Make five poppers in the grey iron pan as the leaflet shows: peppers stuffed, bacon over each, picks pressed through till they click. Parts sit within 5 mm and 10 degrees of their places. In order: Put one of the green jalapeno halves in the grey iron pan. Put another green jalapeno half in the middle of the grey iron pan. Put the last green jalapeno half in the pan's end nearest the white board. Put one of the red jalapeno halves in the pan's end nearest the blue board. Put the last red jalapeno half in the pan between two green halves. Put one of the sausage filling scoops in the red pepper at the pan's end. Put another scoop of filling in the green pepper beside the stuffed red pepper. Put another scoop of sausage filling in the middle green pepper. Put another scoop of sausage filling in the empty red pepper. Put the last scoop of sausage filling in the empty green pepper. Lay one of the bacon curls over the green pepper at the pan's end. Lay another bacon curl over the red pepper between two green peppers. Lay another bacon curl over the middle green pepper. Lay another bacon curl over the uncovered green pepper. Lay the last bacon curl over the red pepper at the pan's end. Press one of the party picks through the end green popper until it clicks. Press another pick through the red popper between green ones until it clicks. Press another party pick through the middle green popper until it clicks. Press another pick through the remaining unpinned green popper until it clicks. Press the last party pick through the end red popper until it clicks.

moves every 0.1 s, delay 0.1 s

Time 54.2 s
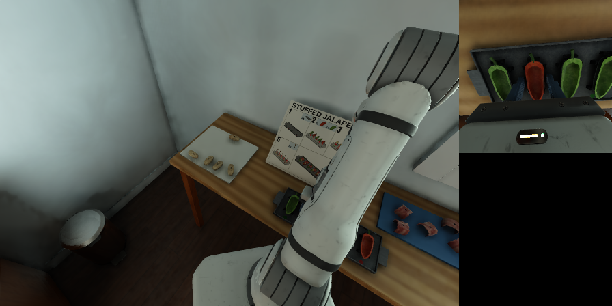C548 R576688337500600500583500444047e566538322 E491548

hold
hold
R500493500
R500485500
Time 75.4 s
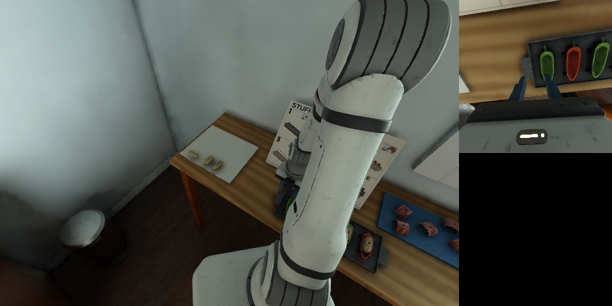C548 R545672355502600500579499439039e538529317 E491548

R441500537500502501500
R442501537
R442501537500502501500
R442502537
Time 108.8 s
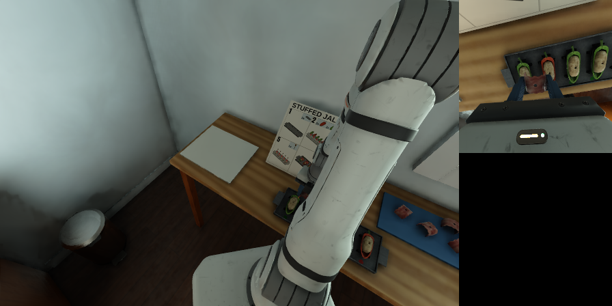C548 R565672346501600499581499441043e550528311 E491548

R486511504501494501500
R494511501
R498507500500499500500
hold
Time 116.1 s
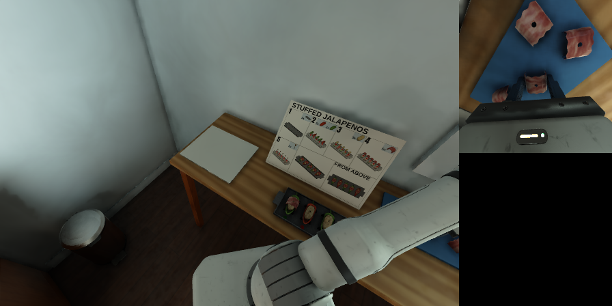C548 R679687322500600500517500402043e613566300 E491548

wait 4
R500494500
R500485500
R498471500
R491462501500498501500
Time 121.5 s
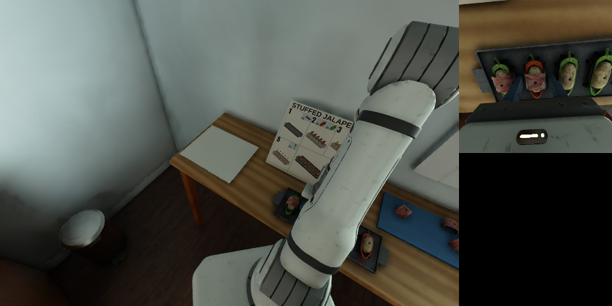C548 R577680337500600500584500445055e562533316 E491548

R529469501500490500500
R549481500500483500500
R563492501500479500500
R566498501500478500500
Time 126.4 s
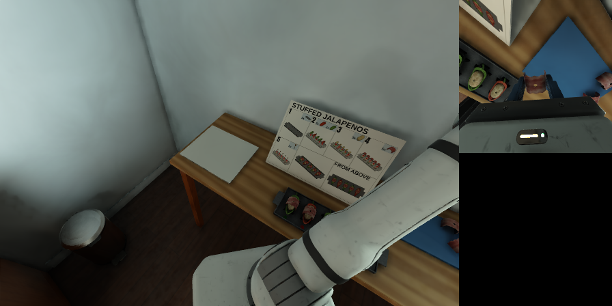C548 R637670326501600501600499505043e586538300 E491548

R434501496499526501500
R434500500500526501500
R434500503500525500500
R436500504500525500500
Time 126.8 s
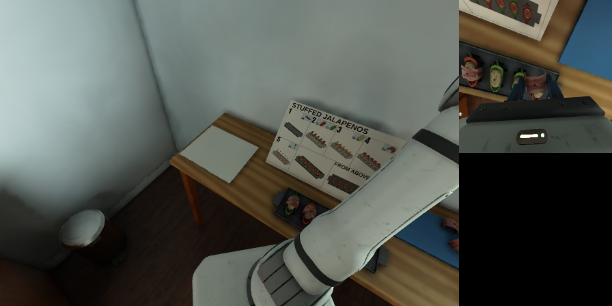C548 R610671326501600500595499467043e572531300 E491548

R445502504500521501500
R457504503500516501500
R474508501500510501500
R487511501500505501500
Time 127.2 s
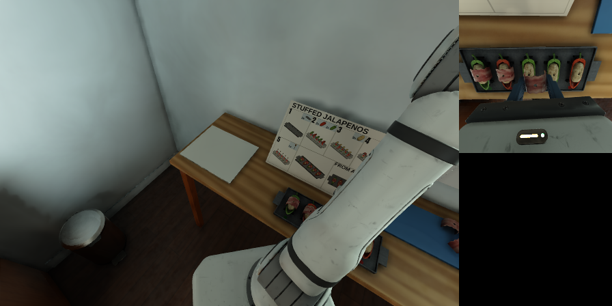C548 R592672327501600499584499447043e564528302 E491548

R496511501
R499507501
R499503500501500500500
R500501500
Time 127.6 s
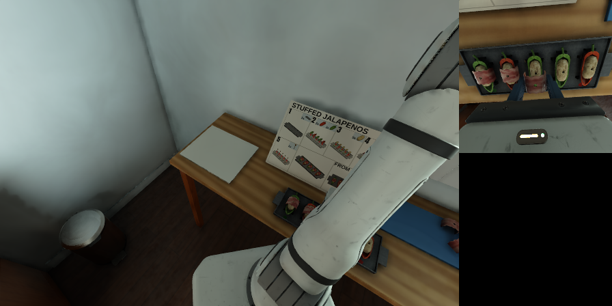C548 R590676327500600499583499444043e566530305 E491548

hold
hold
hold
R500504500
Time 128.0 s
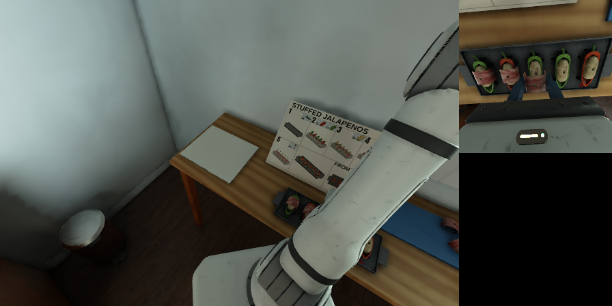C548 R590676327500600500583500444043e566530305 E491548

R501508500
R501511500
R500511500
R500510500
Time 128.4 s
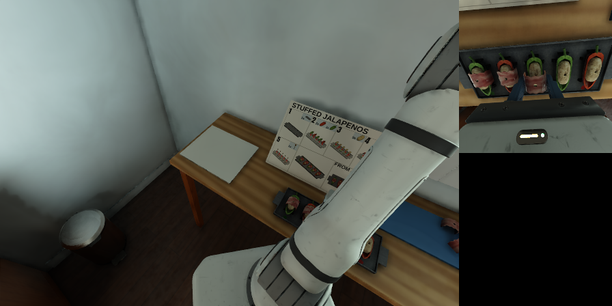C548 R590680327500600500583500444043e570532308 E491548

R500510500
R500510500
R500510500
R500510500
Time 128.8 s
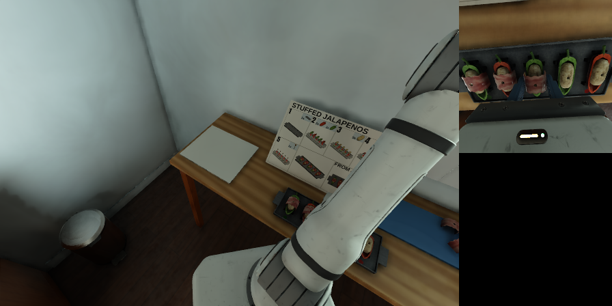C548 R590684327500600500583500444043e573535311 E491548

R500510500
R500509500
R500506500500500500515
R500503500500500500512
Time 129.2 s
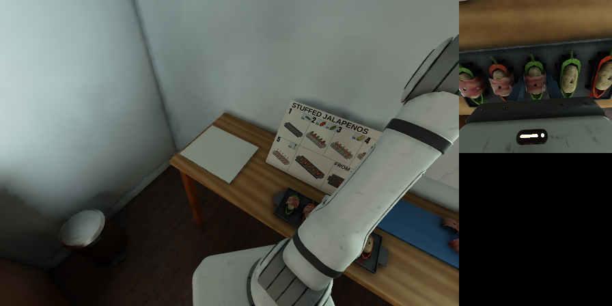C548 R590688327500600500583500444044e576538313 E491548

hold
hold
hold
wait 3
R500493500
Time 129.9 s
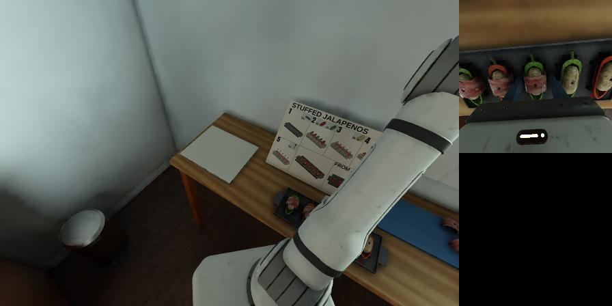C548 R590688327500600500583500444055e576538313 E491548

R501484500
R505470499
R513462499
R533468499500501500500
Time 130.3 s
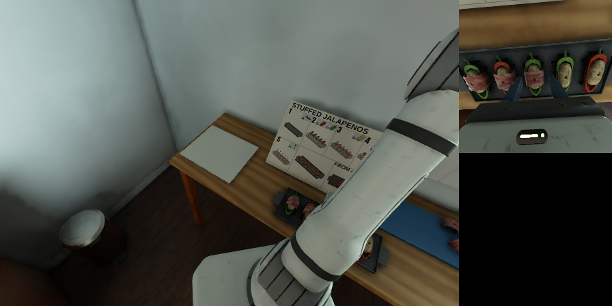C548 R593677327500600500583500444055e569531305 E491548

R554482500
R566493500499502500500
R567498499
R566500498
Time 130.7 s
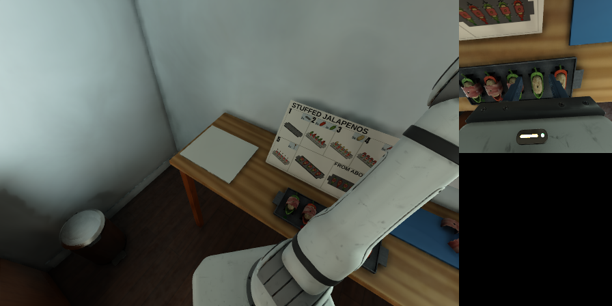C548 R617672327500600500582500442055e577533301 E491548

R568502497500501500500
R568501497500502500500
R568499497
R568499497500501499500
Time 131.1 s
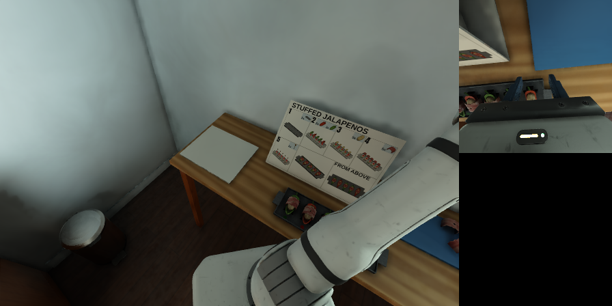C548 R649672325500600500581500441055e591542300 E491548

R569500497500501499500
R569501498500501499500
R569500498500502499500
R568501497
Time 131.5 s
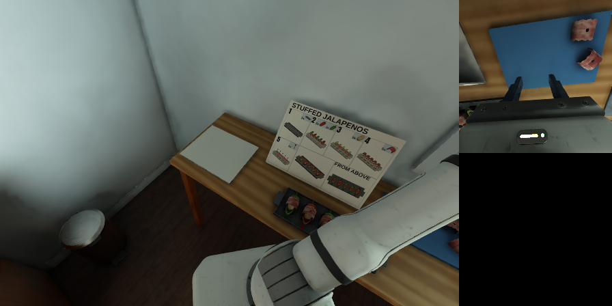C548 R678672324500600500579500439055e606556299 E491548

R567501497500501499500
R558502498500501499500
R546503500
R528507501500501499500
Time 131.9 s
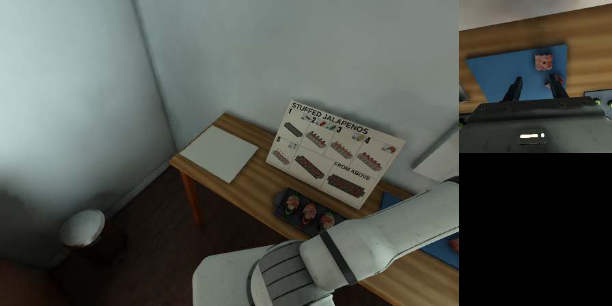C548 R698673323500600500579500438055e618574299 E491548

R514511502
R505510502
R502507501
hold
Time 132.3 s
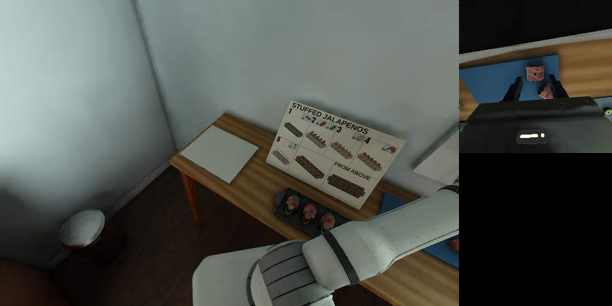C548 R702676324500600500578500438055e620580299 E491548

hold
hold
R500505501500501500500
R500511501500503500500
R500517500
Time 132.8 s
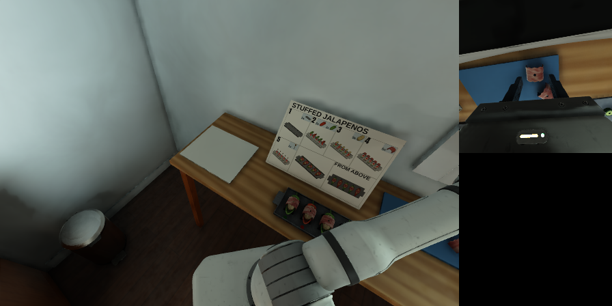C548 R702679324500600500577499436055e621582299 E491548

R500520500500502500500
R500518500
R500513500
R500508500
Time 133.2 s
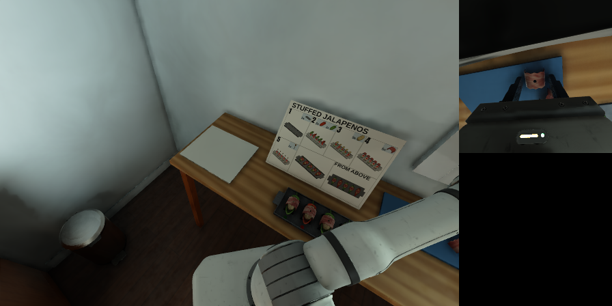C548 R702685324500600500576500435055e622586300 E491548

R499505500
R500502500
hold
R500500500500500500484
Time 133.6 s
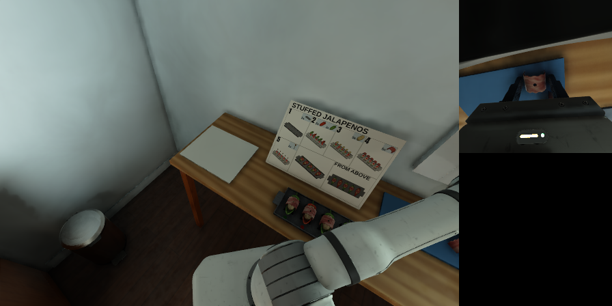C548 R702687324500600500576499435055e623587300 E491548

hold
hold
hold
hold
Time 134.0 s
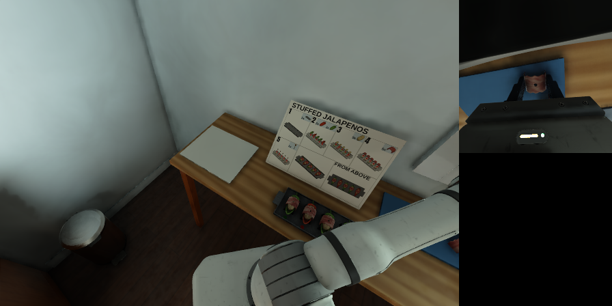C548 R702687324500600500576500435043e623587300 E491548

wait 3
R500493500
R500485500
R496470499
R489461498
R468465498500499500500
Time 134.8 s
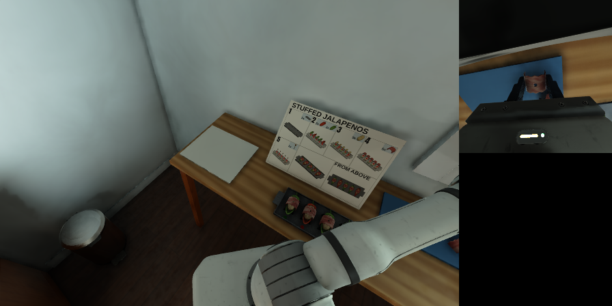C548 R700677324501600500576499435043e619578299 E491548

R446479497500498500500
R434491496500498500500
R431496496500498501500
R430500496500498501500
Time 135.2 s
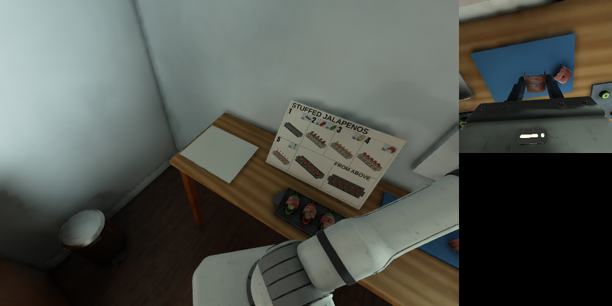C548 R676671322501600500578499437043e606555298 E491548

R430500496499498501500
R430500496499497501500
R431500496
R432499496500498501500
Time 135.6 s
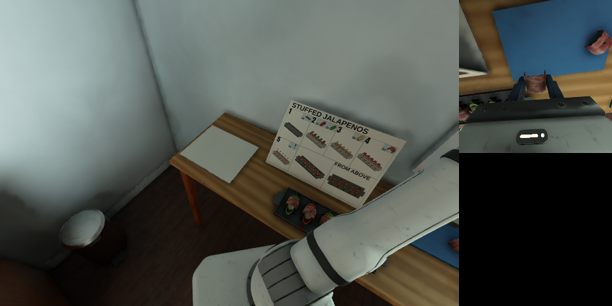C548 R650671321501600499580499440043e591541297 E491548

R433498495500498501500
R433499495500498501500
R435500495500498501500
R442501496500498501500
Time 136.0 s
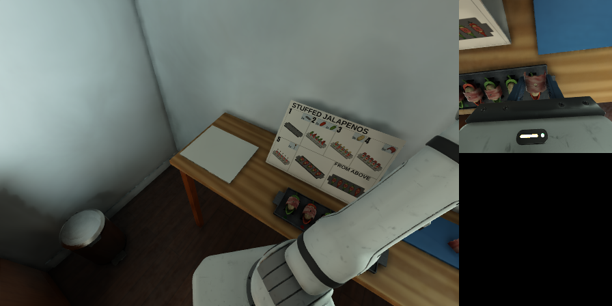C548 R622671319501600499581499442043e577532296 E491548

R453502497
R470507498500499500500
R485511500
R495510501
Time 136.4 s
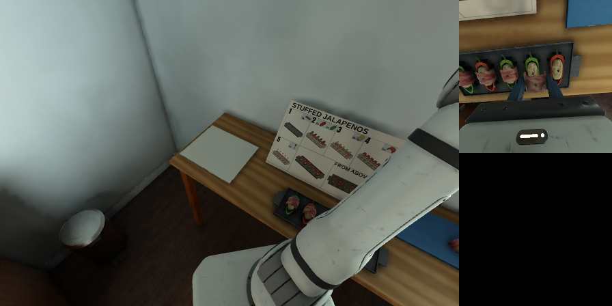C548 R605673317501600499582499443043e572530297 E491548

R499507500
hold
R500501500
hold
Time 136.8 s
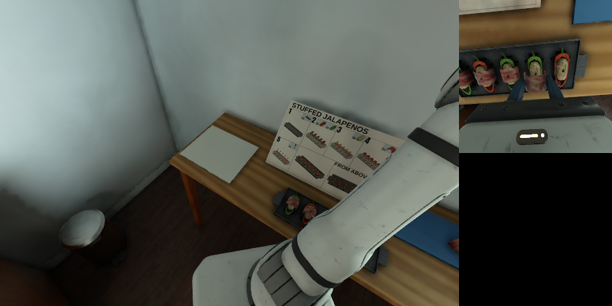C548 R604675317501600499582499443043e573531298 E491548

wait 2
R500505499
R500510499
R500512499
R499511500
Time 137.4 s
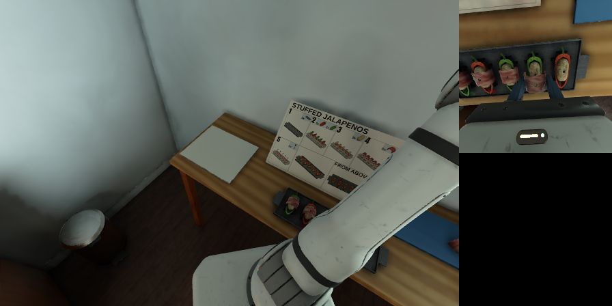C548 R604678317501600499582499443043e576533300 E491548

R499510500
R500510500
R501510500
R501510499
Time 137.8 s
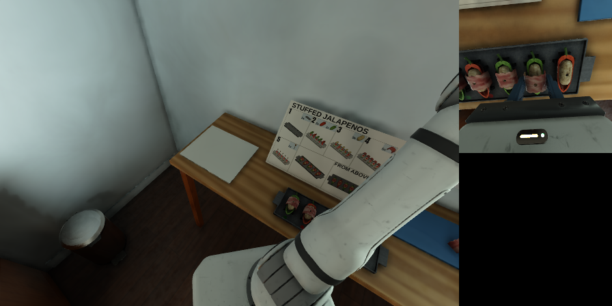C548 R604683317501600499582499443043e580535302 E491548

R501510500
R500510500
R500508500
R500506500500500500514
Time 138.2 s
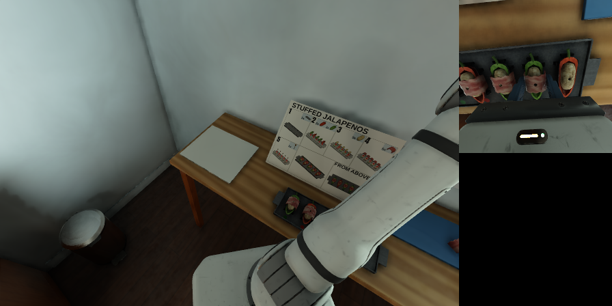C548 R604687317501600499582499443043e583538304 E491548

R500503500500500500512
hold
hold
hold
